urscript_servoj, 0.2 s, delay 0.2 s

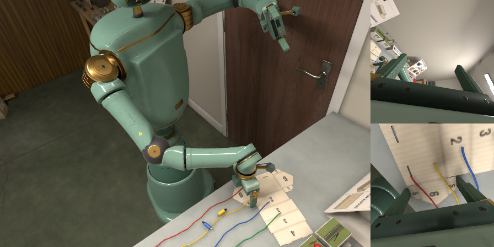R joints 51 16 -54 60 78 -103 14, 534 -165 873, 1 1 -100, 77 -63 0, 103. L joints 92 70 -83 118 -27 13 1, 501 159 1343, 54 -84 0, -31 -20 93, 110. Torso joints 435. Base. Camera 726 -660 1737, -48 56 -68, 83 55 -13
servoj([0.8952, 0.2750, -0.9449, 1.0443, 1.3536, -1.7943, 0.2447]) # right
rq_move(16) # right
servoj([1.6080, 1.2259, -1.4542, 2.0509, -0.4697, 0.2282, 0.0251]) # left
rq_move(0) # left
set_torso([0.435])
set_base([0.000, 0.000, 0.0000])

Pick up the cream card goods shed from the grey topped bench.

servoj([0.9207, 0.3139, -0.9273, 1.1585, 1.4434, -1.9250, 0.3494]) # right
rq_move(21) # right
set_base([0.000, 0.000, -0.0002])
